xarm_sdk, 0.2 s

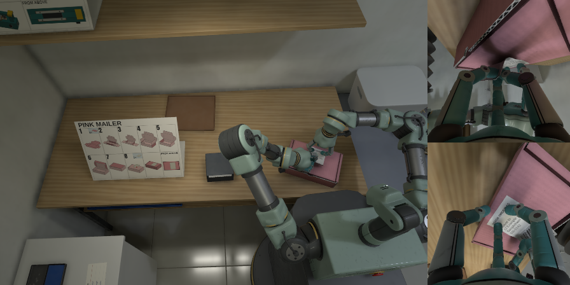R 446 -45 79, 3 -1 -100, -87 49 -3, 32, tips 0 -25 147, 21 9 145, -22 11 146. L 387 6 97, 19 -71 -68, 78 53 -33, 0, tips 0 4 145, 8 -4 142, -4 -5 145. Base. Camera -106 439 1192, 50 -2 -86, -11 -99 -4
right.set_servo_cartesian([446.1, -45.2, 79.4, -178.0, 0.6, -119.1])
right.set_gripper_position(192)
right.move_thumb(0.0, -25.4, 146.6)
right.move_index(21.0, 8.8, 145.3)
right.move_middle(-21.5, 10.7, 145.6)
left.set_servo_cartesian([386.7, 5.8, 97.4, -154.3, 40.8, 141.6])
left.set_gripper_position(0)
left.move_thumb(0.0, 4.1, 144.8)
left.move_index(8.3, -4.5, 142.3)
left.move_middle(-3.5, -5.3, 145.1)
base.move(0.0, 0.0, 0.0)

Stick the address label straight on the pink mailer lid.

right.set_servo_cartesian([434.0, -38.0, 75.2, -178.0, 0.5, -119.0])
right.set_gripper_position(212)
right.move_thumb(0.0, -25.3, 146.2)
right.move_index(22.0, 13.8, 147.3)
right.move_middle(-21.5, 13.7, 147.6)
left.set_servo_cartesian([386.8, 5.9, 97.6, -154.3, 40.9, 141.7])
left.set_gripper_position(91)
left.move_thumb(0.0, -13.7, 132.9)
left.move_index(-8.9, 5.4, 130.2)
left.move_middle(19.3, 10.8, 125.2)
base.move(0.1, 0.0, 0.0)
